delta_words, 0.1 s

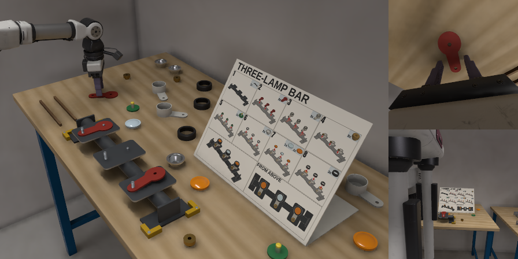R -349 682 1339, 1 100 0, 11 0 -99, 50. Base. Camera 711, 0 54 84, 100 1 0

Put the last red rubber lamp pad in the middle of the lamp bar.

R left 1 down 13 B500500500
